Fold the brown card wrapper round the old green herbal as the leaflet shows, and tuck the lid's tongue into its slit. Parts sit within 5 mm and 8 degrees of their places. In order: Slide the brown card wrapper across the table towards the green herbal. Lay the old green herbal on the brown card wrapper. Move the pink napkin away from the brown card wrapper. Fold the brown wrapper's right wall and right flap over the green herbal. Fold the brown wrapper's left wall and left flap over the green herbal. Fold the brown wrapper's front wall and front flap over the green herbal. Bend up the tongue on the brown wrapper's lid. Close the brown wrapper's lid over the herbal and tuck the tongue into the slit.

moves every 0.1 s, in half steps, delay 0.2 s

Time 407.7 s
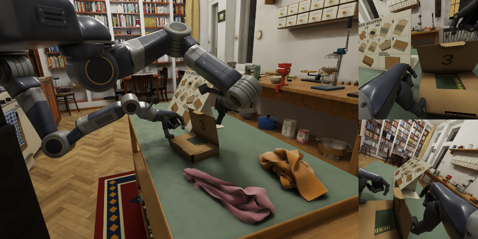C519 R533562424481587546515457589038t514510614i515583615m506543574r490540566l479539560e502493426 L499586444551585484442520421040t515492612i515418615m507456574r490460566l479461559e389581415

R483528517466508506500t503496507i501505506
R488530523466508506500t501500504i500503504
R489532530468506512500t500494503i500508503
R491534539470502518500t500500501i500501501
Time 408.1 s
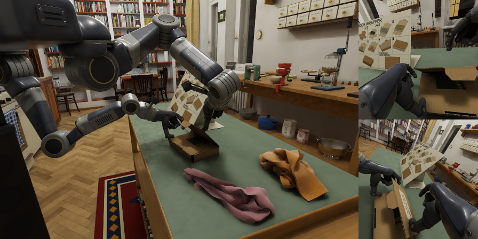C519 R524568423481595525521479596045t515506621i515589622m506543574r490540566l479539560e492488432 L498586444551585484442520421040t515492612i515418615m507456574r490460566l479461559e389580415

R494536545470500518500t501491500i500508500
R494538545470500518500t506496500i500501500e456514525
R494536548472500519500t505488499i500509499e463516521
R494534545473500518500t504488498i501507498e470520518
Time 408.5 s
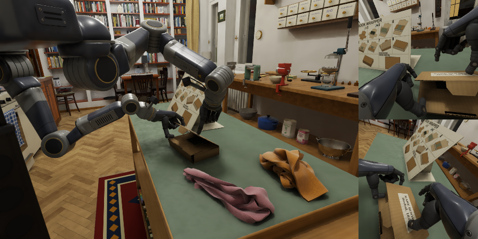C519 R521574430470596502524505597052t514503624i515595626m506543574r490540566l479539560e480491440 L498586444551585484442520421040t515492612i515418615m507456574r490460566l479461559e389580415

R498522528482500510500t500489497
R501510510
hold
Rt501501501
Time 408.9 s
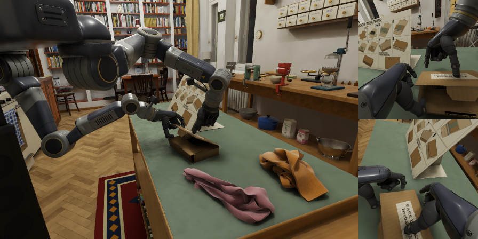C519 R518580438459590484521526594070t518488623i515604624m506543574r490540566l479539560e475496444 L498586444551585484442520421040t515492612i515418615m507456574r490460566l479461559e389580415

Rt501503501
Rt501505502
hold
Rt500505501
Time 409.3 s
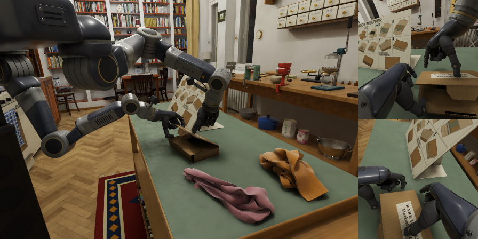C519 R518580438460590484521526594072t518487622i516605624m506543574r490540566l479539560e475496444 L498586444551585484442520421040t515492612i515418615m507456574r490460566l479461559e389580415

Rt500505501
hold
Rt500504501
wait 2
Rt499502500
Rt499501499
Rt499499499
hold
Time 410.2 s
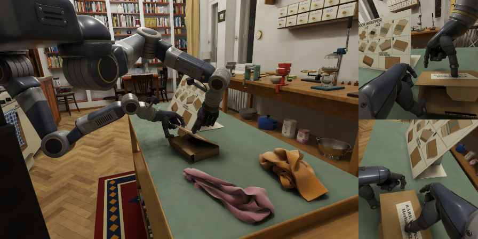C519 R518580438460590484521526594066t518493624i516605624m506543574r490540566l479539560e475496444 L498586444551585484442520421040t515492612i515418615m507456574r490460566l479461559e389580415

hold
hold
hold
hold
Rt499500500
hold
hold
hold
Rt499500500
hold
hold
hold
hold
Rt498500500
hold
hold
hold
hold
hold
hold
hold
hold
hold
hold
Rt498501500
hold
hold
hold
Rt499500500
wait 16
Rt500501500
hold
hold
hold
hold
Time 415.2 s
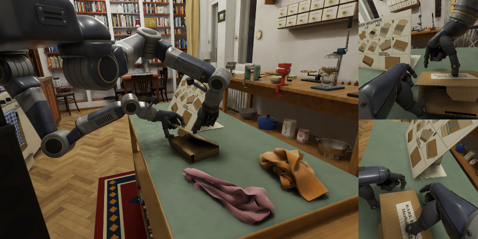C519 R518580438460590484522526594066t516493623i516605624m506543574r490540566l479539560e475496444 L498586444551585484442520421040t515492612i515418615m507456574r490460566l479461559e389580415

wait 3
R501516502498502507500t500500501 L500520497
R500526500495502512500 L499516498
R497526497495500510500 L495516497
R495518497497500505500t500500499 L492516494
R496512498 L488518492
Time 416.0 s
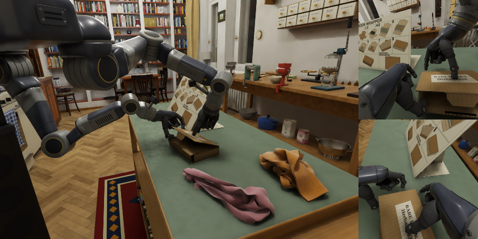C519 R518583438455587482521530593067t517492624i516605624m506543574r490540566l479539560e477498444 L498586444551585484442520421040t515492612i515418615m507456574r490460566l479461559e389580415

R499510498t500499499 L488520492
R499510498503500497500 L492522494
R499508498505500493500t501499500 L497522497
R500508500505500490500
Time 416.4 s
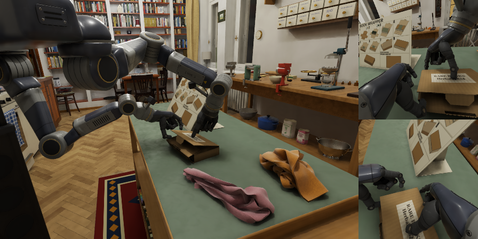C519 R516584437454587481520531593067t516492623i516605624m506543574r490540566l479539560e477499444 L496586443551585485442520421043t514495612i515418615m507456574r490460566l479461559e387581415

R502508499506500489500
R502508499
Lt498503501
L502518499
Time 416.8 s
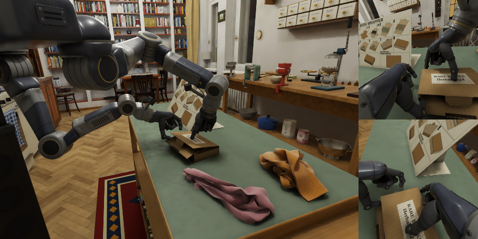C519 R516585437460590485522526594068t516491623i516605624m506543574r490540566l479539560e475499444 L495586442550585484442520421045t514497612i515418615m507456574r490460566l479461559e386582415

hold
Lt499501501
hold
hold
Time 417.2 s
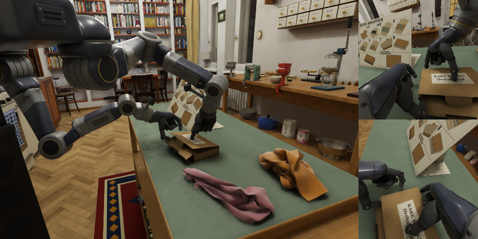C519 R516585437460590485522526594068t516491622i516605624m506543574r490540566l479539560e475499444 L495586442550585484441520421047t513499612i515418615m507456574r490460566l479461559e386582415

hold
R504506502 Lt500501501
R503506503
hold
Lt500501501
hold
Lt500501501
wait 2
Lt500501501
hold
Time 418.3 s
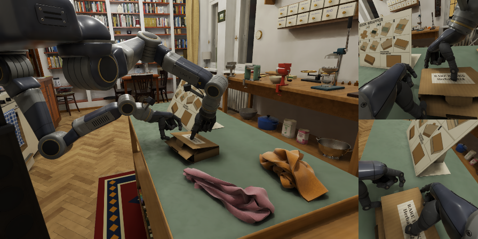C519 R516585437460590485522526594068t516491622i516605624m506543574r490540566l479539560e475499445 L495586443550585484441520422046t514499612i515418615m507456574r490460566l479461559e386582415

hold
Lt501501501
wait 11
R503506500502500496500e492486499
R500508500505500493500 L503516497t500501501
R500506500t500501500 L496514493
L485512486
L473510481500494503500
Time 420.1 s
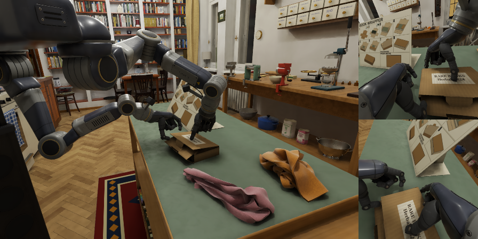C519 R516586437462592486523524595068t516491622i516605623m506543574r490540566l479539560e474498444 L495586443550585484441520422046t515498612i515418615m507456574r490460566l479461559e386582415

L466512479498488504500
L470522478497488505500t500493501
L481532482497488505500t500491500
R503506500 L502530490t500491500
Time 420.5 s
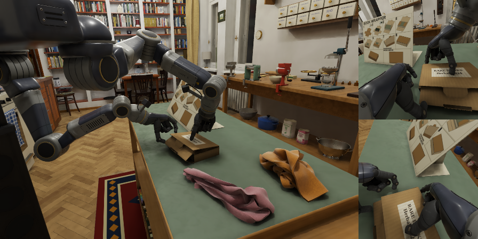C519 R516586437463592486523523595068t517491622i516605623m506543574r490540566l479539560e474497444 L489588439549586486445518419047t515499613i515418615m507456574r490460566l479461559e381584415

L514524498500498503500
L522510507
L522500510
R500506500502500499500 L519494510
